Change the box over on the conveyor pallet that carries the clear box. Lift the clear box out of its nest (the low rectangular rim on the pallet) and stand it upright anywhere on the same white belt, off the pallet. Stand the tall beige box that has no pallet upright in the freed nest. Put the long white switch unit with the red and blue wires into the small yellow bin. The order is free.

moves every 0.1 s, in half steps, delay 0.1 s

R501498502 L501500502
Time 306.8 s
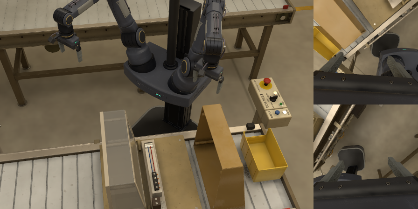C549 R404809591500600500419500559110e449748655 L566799531500600500419500559110e575746608

R503500495497500497500
R509502482495500494500
R517504462490500488500 L501498502
R528506437483502480500
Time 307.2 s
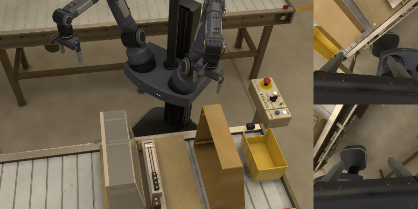C549 R405810588503600498419504559110e448748654 L566799531500600500419500559110e575746608

R536508412478502471500
R543510396473502465500
R546510387470502462500
R548508386470502462460
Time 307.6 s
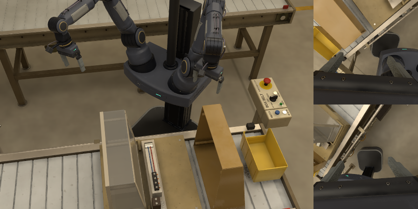C549 R412812569524595481424531557110e444750645 L566799530500600500419500559110e576746608

R548508383470502462460
R548508383469502461460
R546506385468502462500
R543504387468502462460
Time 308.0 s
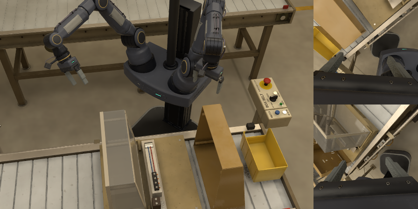C549 R422814544548579462437561548092e437756633 L566799530500600500419500559110e575746608

R545502386469502461466
R545502386469502461500
R543504384469502461500
R542502386469502461500
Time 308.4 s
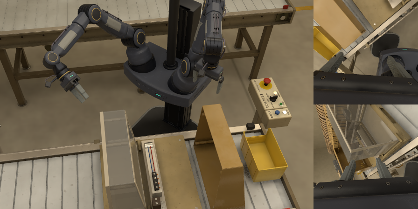C549 R430815519566553447458585532050e429767621 L566799530500600500419500559110e575746608

R540502390470502462500
R541500391470502462500
R536500401472502464500
R531500413476502468500
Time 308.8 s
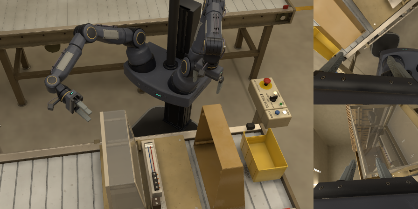C549 R438815496576521439484598513050e423784605 L566799530500600500419500559110e575746608

R525500434481502474500
R518498456486500483500
R509498477492500491500
hold
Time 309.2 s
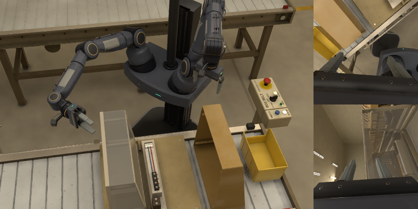C549 R442816483578501437499600501050e424801593 L566799530500600500419500559110e575746608

hold
hold
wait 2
R503496503
hold
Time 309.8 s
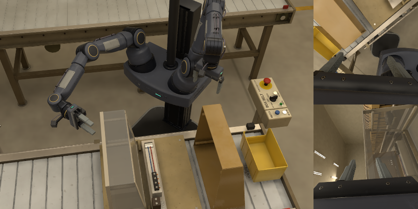C549 R442816482578500437500600500050e425803592 L566799530500600500419500559110e575746608

hold
hold
R510500502
R520500499
R536498493
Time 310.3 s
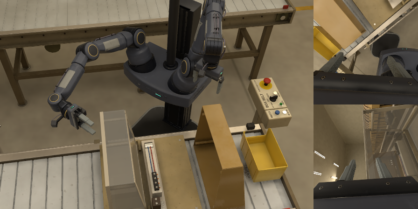C549 R443816482578500437500600500050e425802592 L566799530500600500419500559110e575746608

R548496488
R553498489
R551498489
R542498491
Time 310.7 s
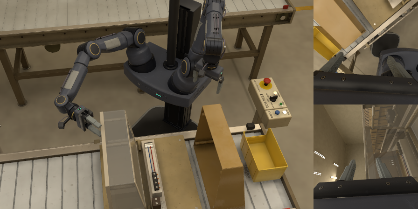C549 R452816480578500437500600500050e427800591 L566799530500600500419500559110e575746608

R532500494
R519500497
R510498499
R504498502
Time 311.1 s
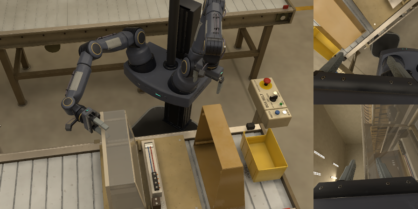C549 R459816477578500437500600500050e429799590 L566799530500600500419500559110e575746608

hold
R500498503499500498460
R500498503499500498460
R500498503500500500460
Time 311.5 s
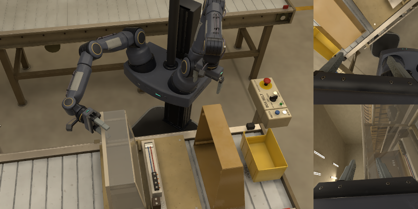C549 R460816477578500437500600500050e429799590 L566799530500600500419500559110e575746608

hold
R501498504498500501460
R503498503498500501467
R500498503500500500500
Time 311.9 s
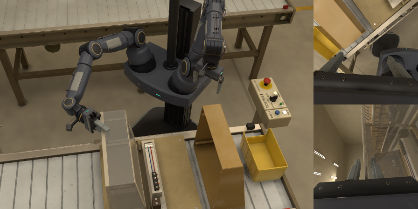C549 R460816477578500437500600500012e429799590 L566799530500600500419500559110e575746608

hold
hold
hold
hold
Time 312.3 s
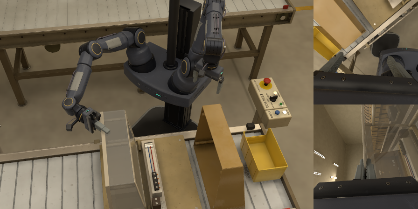C549 R460816477578500437500600500004e429799590 L566799530500600500419500559110e575746608

hold
R501492502
R501484502
R501466502499500498500
R500452503
R500442506494500492500
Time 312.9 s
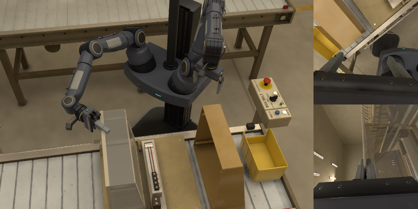C549 R460813477578503437498600502004e430798590 L566799530500600500419500559110e575746608

R501442504488500489500
R501456502
R500468503
hold
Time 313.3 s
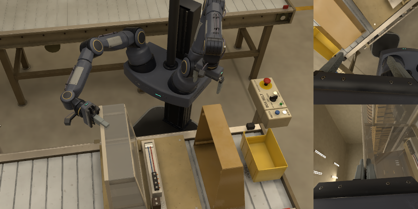C549 R460804477578499437500600499004e431795590 L566799530500600500419500559110e575746608

R501488504494500492500
hold
hold
hold
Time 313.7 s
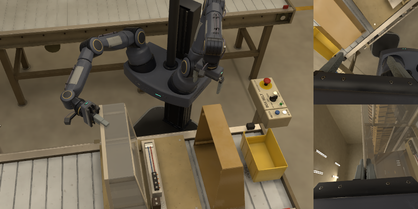C549 R460803477578498437501600499004e431795591 L566799530500600500419500559110e575746608

R500492503495500494500
R494492502494502492500
R486492502494506492500
R469494500496512495500
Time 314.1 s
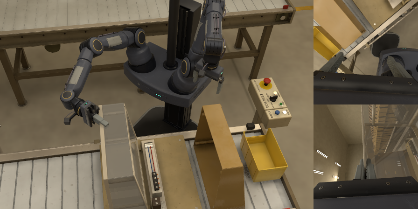C549 R459803477577497436502600498004e431795591 L566799530500600500419500559110e575746608

R449492499498518494500
R428494496496524495500e485488523
R412492496495530494500e481488527
R404496495496534495500e478492527
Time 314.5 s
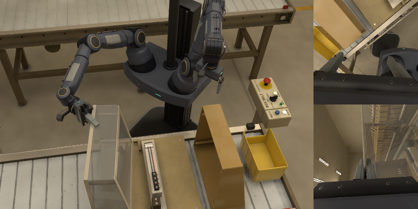C549 R447803476566496425502600497004e428792595 L566799530500600500419500559110e575745608

R404498495496532495500e476500528
R404496495495532497500e475506524
R405500497495534497500e476510521
R404504498496534495500e477514517
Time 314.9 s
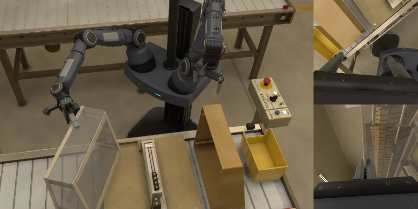C549 R426804474544497410501600497004e423790600 L566799530500600500419500559110e575745608

R402506496495532494500e479520512
R402512496495532497500e481524508
R407522498495532497500e478532508
R415532499497528497500e480538504
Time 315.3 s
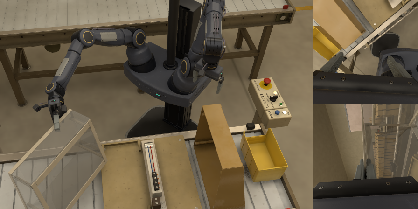C549 R405808473519496402501600497004e419791604 L566799530500600500419500559110e575745608

R430544501497522497500e477546498
R452554502496516498500e479550497
R470564502496510498500e480554496
R488566502e486552493
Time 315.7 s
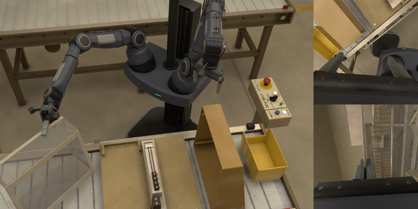C549 R391819473502497400501600497004e415799604 L566799530500600500419500559110e575746608

R500562503499500498500e489546496
R501548502e492542494
R501532502e495534497
R504516502e496528498
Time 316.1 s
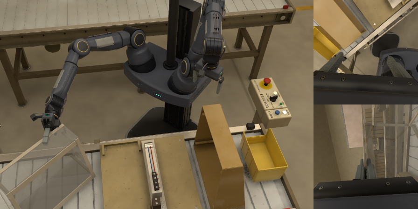C549 R389832473500500400501600500004e413807603 L566799530500600500419500559110e575746608

R504506502e497520500
R501500502e499516498
R501498502e500512497
Re500510500
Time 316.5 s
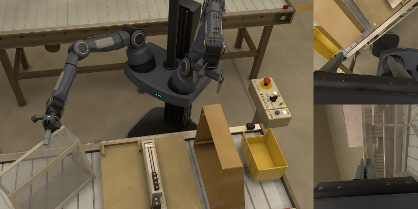C549 R390834473501499400501600499004e412809603 L566799530500600500419500559110e575746608

hold
hold
R501496502
hold
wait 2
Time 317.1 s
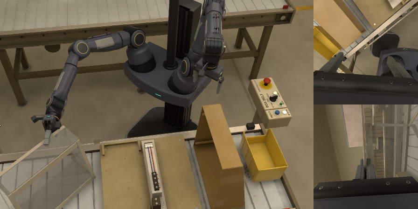C549 R390834473501499400501600499004e412809603 L566799530500600500419500559110e575745608

R500498503500500500536
hold
hold
hold
hold
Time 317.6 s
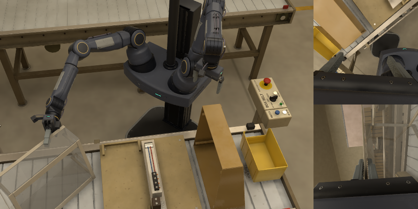C549 R390834473501499400500600499017e412809603 L566799531500600500419500559110e575745608

hold
hold
hold
R502498506
R501500517498500501500
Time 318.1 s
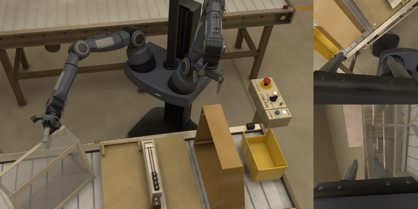C549 R390834473501499400501600499040e412809603 L566799530500600500419500559110e575745608

R499500535
R498500559
R498496581
R495494590
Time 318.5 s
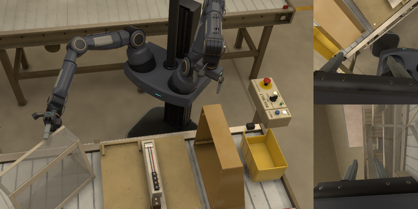C549 R390835480501499400500600499040e408807610 L566799530500600500419500559110e575745608

R490490593
R481482592
R473474589
R471470583
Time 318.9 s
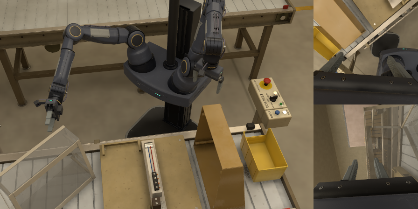C549 R387833499500499400500600499040e402800627 L566799531500600500419500559110e575745608

R473474570
R479480549
R486488530
R496494514
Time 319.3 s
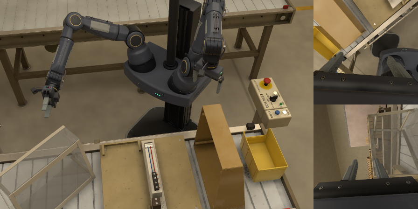C549 R382828514501499400500600499040e402793639 L566799531500600500419500559110e575745608

hold
hold
hold
hold
L494504492498498501500
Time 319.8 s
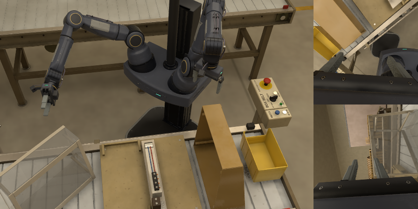C549 R381827515501499400500600499040e402792640 L566799531500600500419500559110e575745608

L483510483497494500500
L464518467496488498500
R501498502 L449526452494482500500
L433534436493478501500
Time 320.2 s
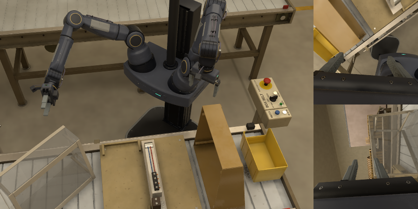C549 R381827515501499400500600499040e402792640 L558802524501600497415502552110e577745601

L424538426490474501483
L422540424490474501500
L421544425490474501466
L424552429490472503500
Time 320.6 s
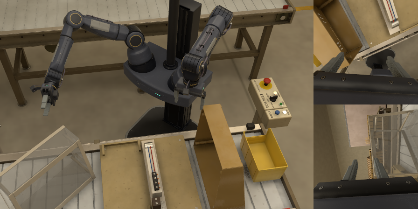C549 R381827515501499400500600499040e402792640 L544810510502600493407505537100e581746586

L426560432490472503500
L432568435488474502500
L433576436487474503500
L438582440488472505500
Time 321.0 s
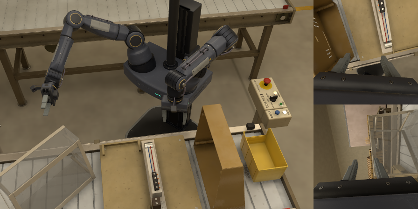C549 R381827515501499400500600499040e402792640 L528823496503599486402505518076e584753560

L440584441488472505500e469552405
L440584441490474503500
L440582441490474503500
L445574447488476505500
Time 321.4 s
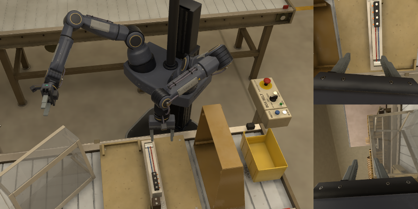C549 R381827515501499400500600499040e402792640 L515841483504598480400503498076e577763541

L455562457490480503500
L468544469491486502500
L480526480496492501500
L492510491
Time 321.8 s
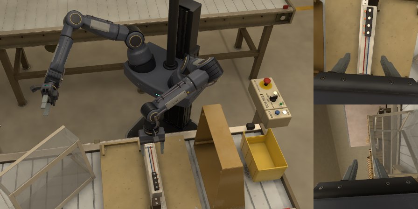C549 R381827515501499400500600499040e402792640 L505853475505597475401501484076e567772530

hold
L501498502498500501500
hold
hold
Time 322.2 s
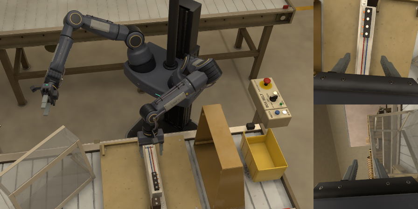C549 R381827515501499400500600499040e402792640 L505854474504597475401500483076e566773529

hold
hold
L503498503
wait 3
L505508496
L507522489
L510544478500502500500e498530476
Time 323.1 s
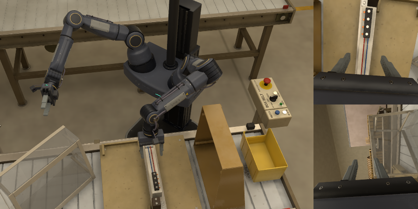C549 R381827515501499400500600499040e402792640 L505855474504597475401500483076e566773529

L509562471e495540470
L509572474e493542470
L505570485e491538474
L505560493e492532478
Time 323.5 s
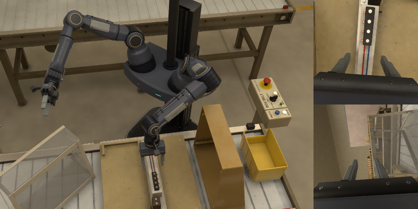C549 R381827515501499400500600499040e402792640 L507869468504597475401500484076e565780524

L504548499
L501532502
L500516503
R501498502 L501504502
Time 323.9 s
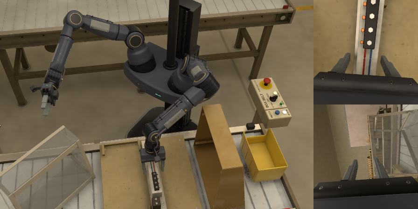C549 R381827515501499400500600499040e402792640 L507878468504597475401500484076e564785520

hold
hold
L500498503499500498460
L500498503499500498460
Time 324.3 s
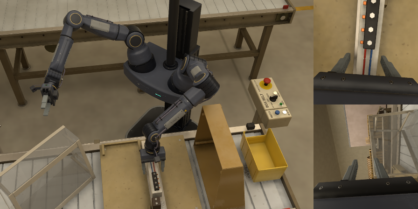C549 R381827515501499400500600499040e402792640 L507878468504597475401500484076e563785520

L501498502500500500460
hold
hold
L501498502500500500460
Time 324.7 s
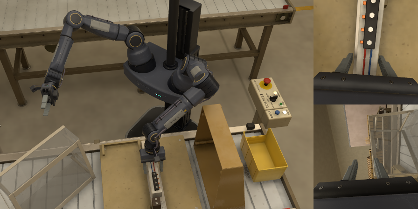C549 R381827515501499400500600499040e402792640 L507878468504597474401500484058e563785520

L501498502500500500460
L501498502500500500490
L501498502500500500490
L501498502500500500490
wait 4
L501488502
L500476503
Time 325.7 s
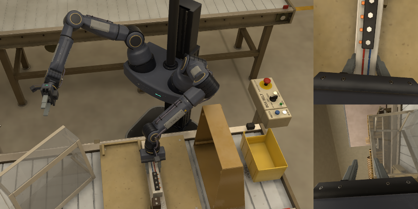C549 R381827515501499400500600499040e402792640 L507878468504597474401500484044e563785520

L501454502
L504436502
L514420507
L525410511501500502500e527464529
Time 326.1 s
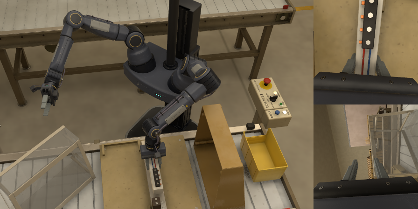C549 R381827515501499400500600499040e402792640 L508868468504597474401500484044e564781523

L540408516503500500500e537462534
L550408518503500500500e539460540
L558404522504500502500
L560408525506500500500
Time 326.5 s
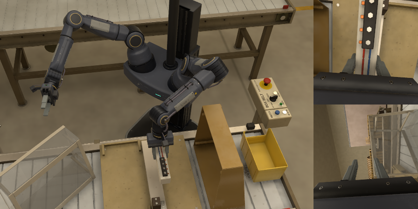C549 R381827515501499400500600499040e403792640 L516849471504597476401500485044e572772531

L562406523506500500500
L563406522506500500500
L563406522
L565406524504500499500
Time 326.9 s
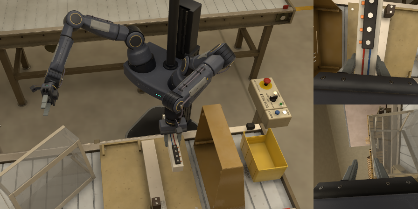C549 R381827515501499400500600499040e402792640 L529830475503598480401500485044e580763543

L563406525506500500500
L565408524506498500500
L569420525
L576434527503500500500
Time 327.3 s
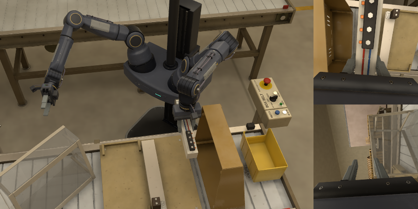C549 R381827515501499400500600499040e402792640 L543811480503599483401500485044e584756554

L587452531506500500500
L595470535
L599486536506498500500
L603494538
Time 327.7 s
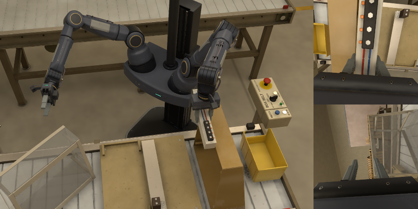C549 R381827515501499400500600499040e402792640 L561802486502599486401500485044e585751567

L609498539506500500500
L606498538
L607498540506500500500
L605500540
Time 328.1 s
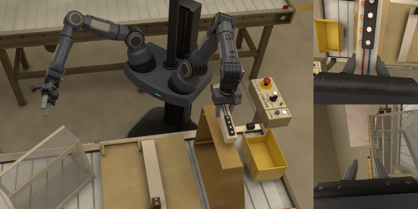C549 R381827515501499400500600499040e402792640 L584802493501599489401500485044e583748577

L599512536504500499500
L592528534506498500500
L581550531506498500500
L574568529504500499500
